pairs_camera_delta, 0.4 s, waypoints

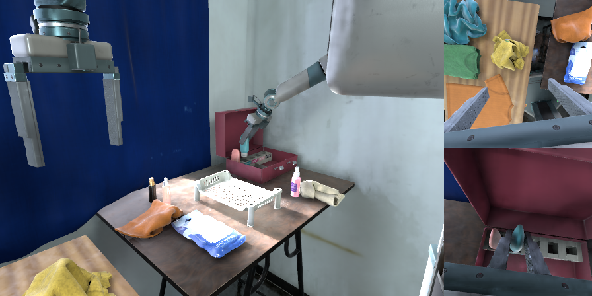R 110 -34 1295, -40 69 61, 70 -19 69, 26. L -234 -2 442, 0 96 27, 49 -23 84, 128. Base. Camera 461, 1 -96 -27

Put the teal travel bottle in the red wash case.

R: position x=-3 y=+11 z=+6 rotation rx=+0.3 ry=+0.1 rz=+0.0 grip=-5 | L: position x=+0 y=+0 z=+0 rotation rx=+0.0 ry=+0.0 rz=+0.1 | base forward=+0 left=+0 turn_left=+0.0
